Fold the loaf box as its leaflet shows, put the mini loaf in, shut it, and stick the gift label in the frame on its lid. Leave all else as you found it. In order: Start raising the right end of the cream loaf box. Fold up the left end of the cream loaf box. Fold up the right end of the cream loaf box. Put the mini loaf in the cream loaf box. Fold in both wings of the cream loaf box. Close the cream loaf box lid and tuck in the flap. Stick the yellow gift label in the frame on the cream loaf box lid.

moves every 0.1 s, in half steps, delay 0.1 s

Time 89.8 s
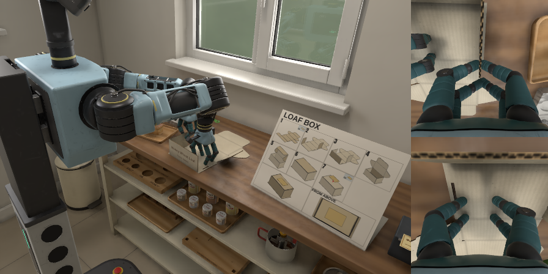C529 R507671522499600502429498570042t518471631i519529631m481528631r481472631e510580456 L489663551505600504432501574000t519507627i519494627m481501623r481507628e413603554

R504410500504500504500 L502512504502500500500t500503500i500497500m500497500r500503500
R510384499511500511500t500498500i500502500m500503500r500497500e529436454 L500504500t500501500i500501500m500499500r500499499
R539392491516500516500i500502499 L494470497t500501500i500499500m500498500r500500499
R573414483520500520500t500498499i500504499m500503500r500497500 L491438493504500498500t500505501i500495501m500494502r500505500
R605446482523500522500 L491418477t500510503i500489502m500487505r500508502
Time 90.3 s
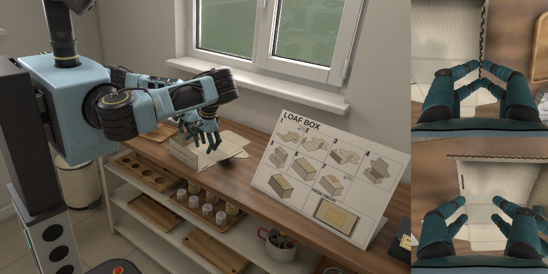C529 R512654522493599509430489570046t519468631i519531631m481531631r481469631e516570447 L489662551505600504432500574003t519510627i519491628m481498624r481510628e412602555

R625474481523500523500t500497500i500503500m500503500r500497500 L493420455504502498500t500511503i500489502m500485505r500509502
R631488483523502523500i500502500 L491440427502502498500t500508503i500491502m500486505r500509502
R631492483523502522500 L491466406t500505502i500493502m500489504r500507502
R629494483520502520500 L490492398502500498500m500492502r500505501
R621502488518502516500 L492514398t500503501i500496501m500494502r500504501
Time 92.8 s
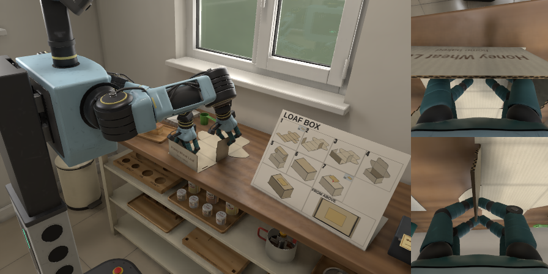C529 R533656533524594526429498571000t519491627i519503625m481505626r481496625e513572451 L488673527507599508434498575027t519525630i519481629m481477631r481523631e415609549

Li500490502
Li500490502
Lt500503502i500490503
Li500490503
Li500490503
Li500489503
hold
R492496497502500498500e503500494 Li500488503
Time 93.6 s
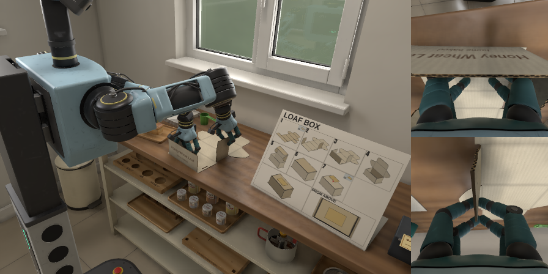C529 R533656533524594526430498571000t518491627i519503625m481506626r481496626e513572452 L488672527507599508434499575031t519525631i519478630m481475631r481525631e415609549

R483488494504500496500e510498483 Lt499504502i500487503
R470478481507500493500e515484474
R460472468509500491500e521476459 Li500486502
R448472456511500489500e524474449 Li500486502
R440476449513500488500 Li500486502
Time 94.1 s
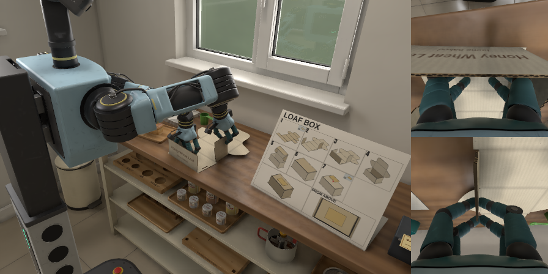C529 R528652530528591530430499571000t518491627i519504625m481506626r481496626e516569446 L488672527507599508434499575034t518525631i519475631m481475631r481525631e415609549

R435486445513500488500t501522487i500472478m500470477r500529477 Li500487502
R433498443513500488500 Lt500504501
R437508445513500488500
R440518449511500489500 Li500490502
R446526454509500491500 Li500491502
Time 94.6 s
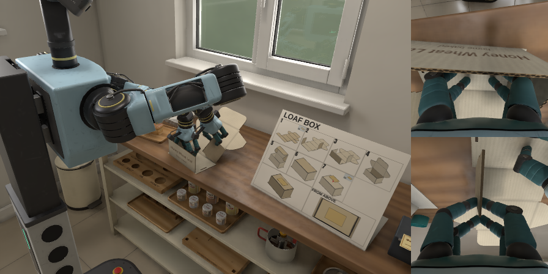C529 R516650519537585538430499571000t518492627i519504626m481506626r481496626e519566438 L488672527508599507434500575038t519525631i519472631m481475631r481525631e415609549

R455532461507500493500t501520488i499471477 Li500492502
R466532470505500495500 Li500493502
R477530477
R488522485 Li500494501
Rt500518490i499471477 Li500495501
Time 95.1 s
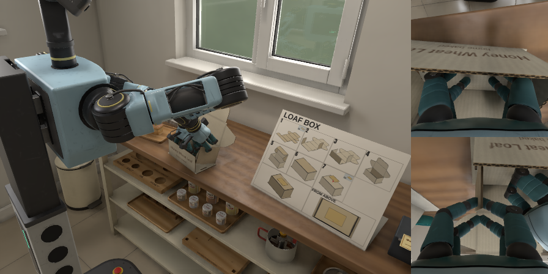C529 R509653513540582541429499571000t519493626i519504625m481506626r481496626e520568437 L488672527508599507434500575038t519526631i519471632m481475631r481525631e414609549

hold
Li500496501
Li500497501
hold
R502510502 Li500498501
R499510494500506500500 Lt499503500
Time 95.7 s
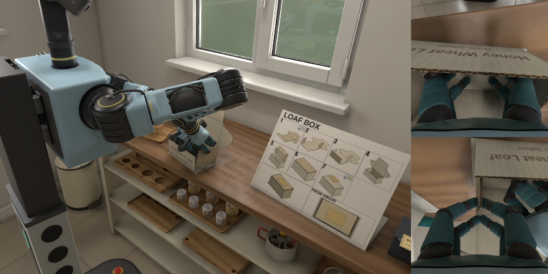C529 R509654512540582541430499571000t518493626i519504625m481506626r481496626e520568437 L488672527508599507434500575038t519526631i519472631m481475631r481525631e415609549

R496510484500512500500 Li500499501
R494512483500512500500
R490514483i499470476 Li500499502
Li500500502
Lt500501501
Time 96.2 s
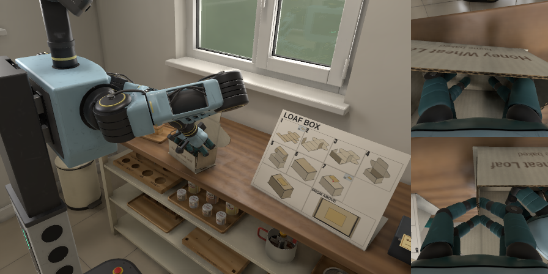C529 R508655509542582539434499575000t518493627i519503625m481506626r481496626e520570437 L488672527508599506434501575038t518527631i519473631m481475631r481525631e414609549

hold
Lt500500501i500500501
hold
Lt499499501i500501501
hold
R496504500i499471476 Li500502501
hold
R494508499 Lt500499501i500503501
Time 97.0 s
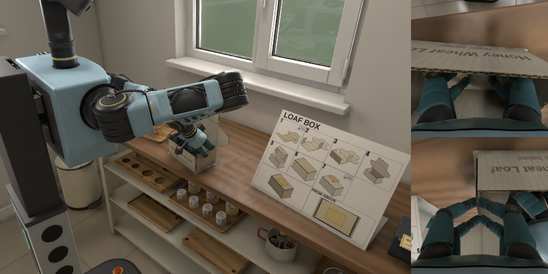C529 R507656509542582539434499575000t518492627i519503625m481506626r481496626e520570437 L488672527508599507434500575038t518527631i519473631m481475631r481525631e414609549

R491512495i499471476 Lt500498501
R491514493i499471476
R491516493i499471476 Li500504500
R491516493t501521488i499470475m500469476r500530477
R489520491i499470474 Lt499498500i500505500
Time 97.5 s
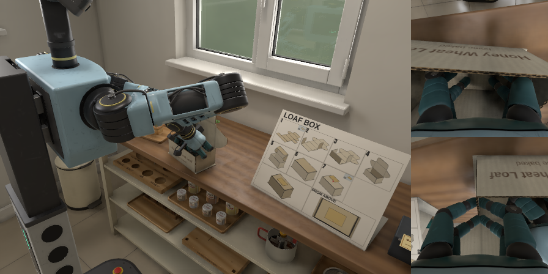C529 R506657508543581539434499575000t518492627i519503626m481506626r481496626e520571438 L488672527508599507434500575038t519526632i519472632m481475631r481525631e414609549

Ri499469474
Rt500521487i500471477 Li500506500
hold
Lt500497500
Li500507499
Lt500497499
Rt500518490i500475483m500473482r500524483
Rt500507497i500490495m500489495r500510495 Lt500496499i500508499
Rt500499500i500501500m500501500r500499500
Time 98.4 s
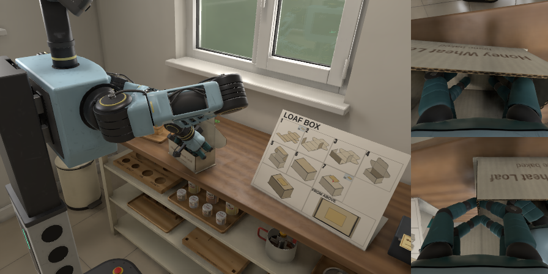C529 R506657508544581540434499575000t518492627i519504626m481507627r481497625e520571438 L488672527508599507434500575038t519527631i519473631m481475631r481525631e414609549

Rt500497500i500503500m500503500r500497501
Rt500497500i500503500r500496501 Li500509499
Rm500501499 Lt499495500
Ri500501500r500495503
Rr500494504
Rr500493504 Lt499495500i500510499
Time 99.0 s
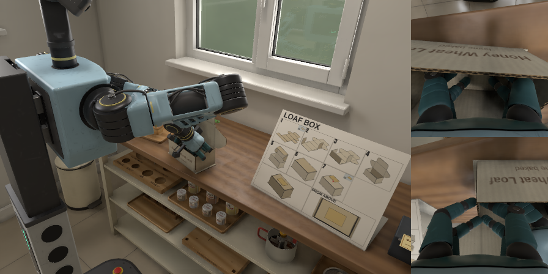C529 R505658507543581540434499575003t518489628i519507627m481511627r481497623e520572438 L488672527508599507434500575036t518526631i519474631m481475631r481525631e414609549

Rr500493505 Li500509500
Rr500492505
Rr500491506 Lt500496501
Rr500490506
Rt501500500r500489507 Li500505500
Lt500498500i500504500
Rr500488508 L498516502
R500498498t500500499r500487507 L498492502t501499500i500503500
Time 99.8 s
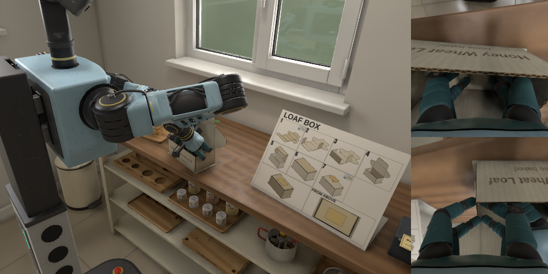C529 R505657507543581540434499575003t519488628i519508627m481511627r481496624e520572438 L488672527508599507434500575030t518524631i519477631m481475631r481525631e415609549

R502480498r500486507 L498460500
R504458498t500501499r500486507 L498418498t501500500i500502500
R504438496r500487506 L498380496t500502500i500498500
R501432494498488500500t500498502i500506502m500504502r500496501 L493366495i500496500e505446524
R503438492494472501500t500495503i500509503m500506503 L492368499500502500500t500502500i500496500e507444521
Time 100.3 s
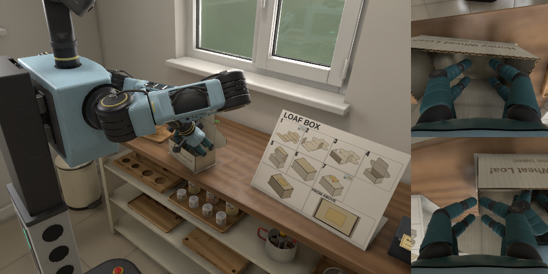C529 R506649507541582540432499573006t518487628i519510627m481512628r481483631e521567434 L488656527509599508434500575031t519524631i519477631m481475631r481525631e414604553

R505448493492458501500t500494503i500510503m500507503r500499499 L476398517500514502500
R507452495490450501500t500495502i500507502m500506502r500499500 L458434535500530502500t500501500
R505452493490448501500i500505502r500498501e506476433 L439464549500544502500i500499500
R505452491492446499500t500498501m500503501e506484431 L430478555500550502500
R507452491492448499500e504486433 L428484559500552504500
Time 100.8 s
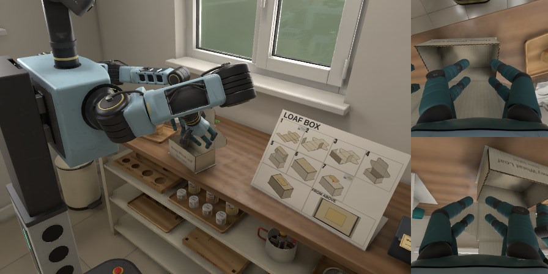C529 R507640506528585545414502550021t518482630i519519631m481519630r481481631e522560422 L481644533510599506448500586034t519525631i519475631m481475631r481525631e407598560

R509452493492446501500 L431486562500554504500t500501500i500499500m500499500r500501500
R511452495492448501500e500492446 L437492566498554504500
R509452495490448501500t500498500i500502500m500501500r500499500e500500450 L442498571498554504500t500504500i500495500m500495500r500505500
R509454495490448501500 L446502573498552504500t500508500i500491500m500491500r500509500
R514456496490446501500t500498500i500502500m500502500r500498500 L449504577500552504500t500504500i500496500m500496500r500504500
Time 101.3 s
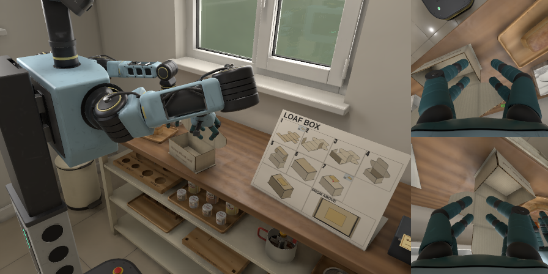C529 R509630505510588546401504514025t518479631i519521631m481520631r481480631e522558411 L467643547510600502485500599045t519531631i519469631m481470631r481531631e393595566

R520462500492446501500 L449506577500552504500t500513500i500487500m500486500r500513500
R529470505492446501500t500499500i500502500m500502500r500498500 L449510577500554502500t500504500i500496500m500496500r500504500
R533484510492446501500t500499500 L450512574500554502500t500514500i500485500m500485500r500515500
R536498516492446501500i500501500 L451512576500554502500
R537508520492446499500 L451512576502552502500
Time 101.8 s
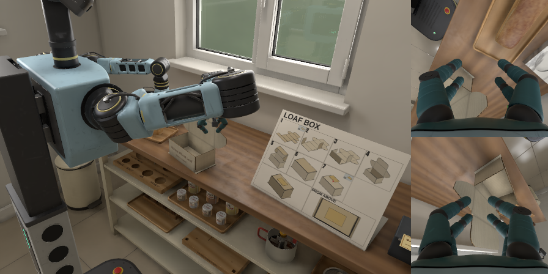C529 R513626506495591542402503481028t518478631i519522631m481522631r481478631e523560409 L458645561509600498517500598071t519544632i519457632m481457631r481543631e382593568

R537512520492446499500 L449512577502552502500
R538506516492446499500 L448514575502552504500
R537496510492448501500e503514542 L450514570500552504500
R535482504492448501500 L464512553500538502500
R530472498492450501500
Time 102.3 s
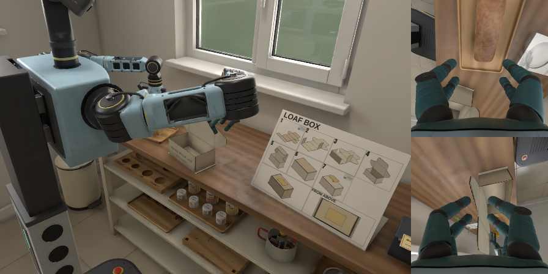C529 R520627509481593532414500448028t518478631i519522631m481522631r481478631e524564415 L449648576506600496549500587078t519547631i519453631m481453631r481547631e374592568

R520474496494460499500 L489502513
hold
hold
hold
R500498498500500500500
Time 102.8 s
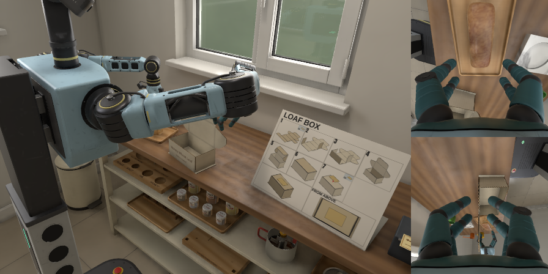C529 R523624508476594525425499434028t518478631i519522631m481522631r481478631e523564418 L448648577506600496552500585078t519547631i519453631m481453631r481547631e373592568

hold
hold
R498500498
L500500498500502500500
hold
R498500496
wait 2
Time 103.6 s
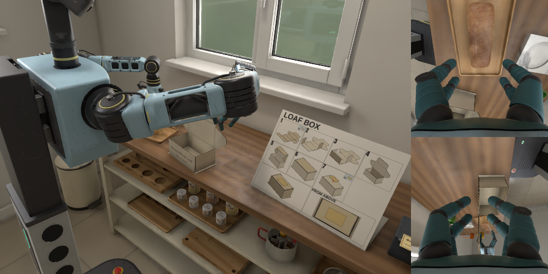C529 R523624508476594525425498434028t518478631i519522631m481522631r481478631e523564418 L448648577506600496553500585078t519547631i519453631m481453631r481547631e373592568

R498498498
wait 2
L498528500
L500558502e510512497
L500582502
L502588500
L500580498
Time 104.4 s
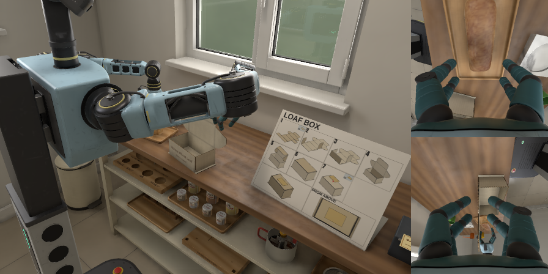C529 R523624508476594525425498434028t518478631i519522631m481522631r481478631e523564418 L448656578506600496553501585078t519547631i519453631m481453631r481547631e374594568

L500566498
L498542498
hold
L498508498
hold
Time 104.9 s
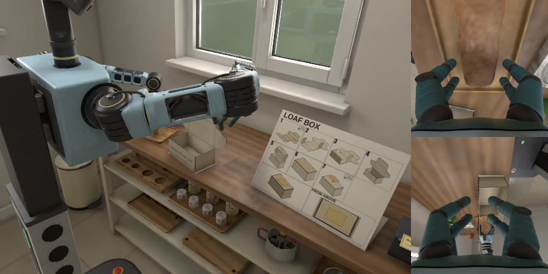C529 R523624508476594525425498434028t518478631i519522631m481522631r481478631e523564418 L448667578506600496553500585078t519547631i519453631m481453631r481547631e375597567

hold
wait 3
L498496498
hold
hold
L498498498
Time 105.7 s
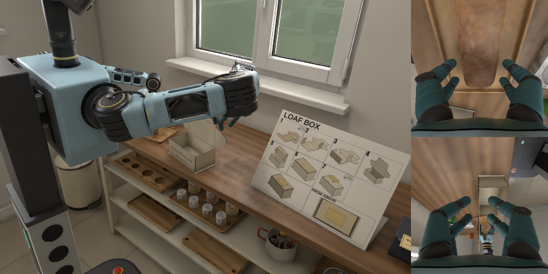C529 R523624508476594525425498434028t518478631i519522631m481522631r481478631e523564418 L448667578506600496553500585078t519547631i519453631m481453631r481547631e375597567

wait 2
Lt500489500i500511500m500511500r500489500
Lm500512500
Lt500489500i500511500m500511500r500489500
Lt500488500i500511500m500511500r500489500
Lt500488500i500512500m500512500r500488500
Lt500488500i500512500m500512500r500488500
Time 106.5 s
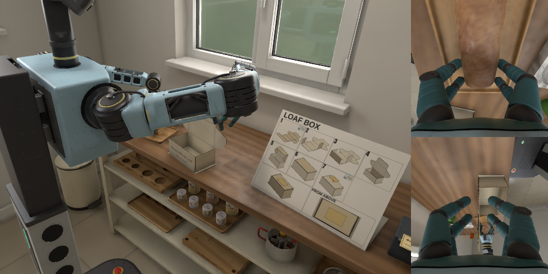C529 R523624508476594525425498434028t518478631i519522631m481522631r481478631e523564418 L448667578506600496553500585051t519532632i519465632m481466631r481534631e375597567

Lt500498499i500503499m500502499r500499499
Lt500495498i500507498m500505498r500498498
Lr500498499
hold
hold
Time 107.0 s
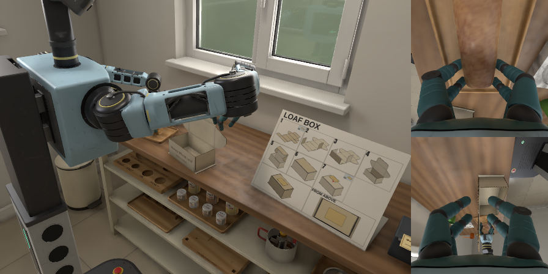C529 R523624508476594525425498434028t518478631i519522631m481522631r481478631e523564418 L448667578506600496553500585046t519530631i519468631m481470631r481529631e375597567

L498486496
L498470496
L498446496
L501426490
L518424462
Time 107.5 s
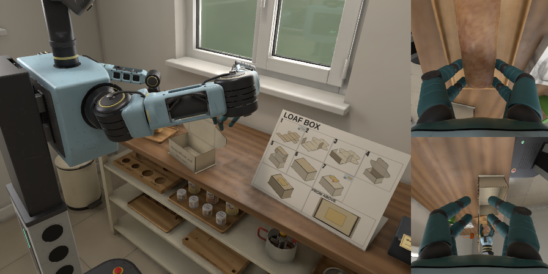C529 R523624508476594525425498434028t518478631i519522631m481522631r481478631e523564418 L448661578506600496553500585045t519530631i519469631m481471630r481528631e373595567

L534430430
L550438408
L559440398
L560444396502506498500
L560450394505512493500e566492496
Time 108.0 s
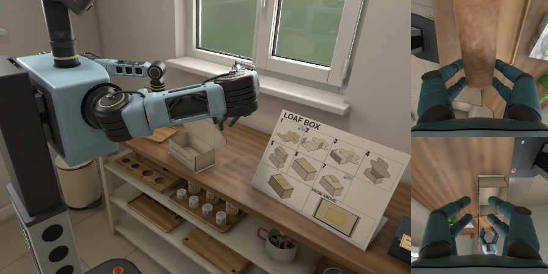C529 R523624508476594525425498434028t518478631i519522631m481522631r481478631e523564418 L457648562506600497553499585044t519529631i519469631m481471630r481528631e381594568

L562456392507518491500
L566464394507522489500
L570472393507522489500
L574482395507522487500
L578492394507522487500
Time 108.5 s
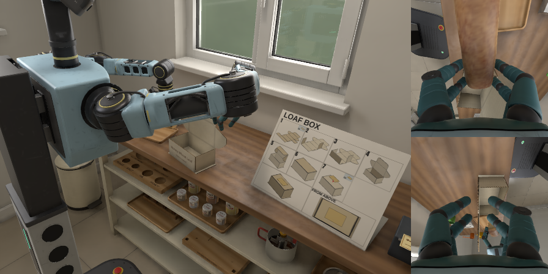C529 R523624508476594525425498434028t518478631i519522631m481522631r481478631e523564418 L472642540513599501565491576044t519529631i519469631m481471630r481528631e395593565

L583498398507522487500
L587502401507522487500
L591502403507522487500
L594504404507522487500
L588504411507520487500
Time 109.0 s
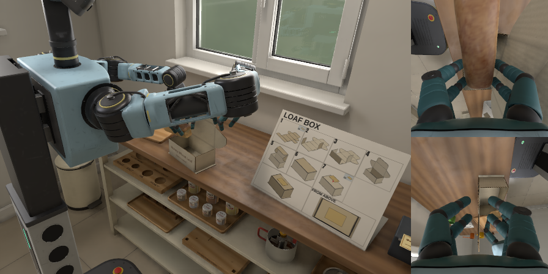C529 R523624508476594525425498434028t518478631i519522631m481522631r481478631e523564418 L489642522521598502574483565044t519529631i519469631m481471630r481528631e414595557

L565502434
L536502462503508494500
L512500484
hold
hold
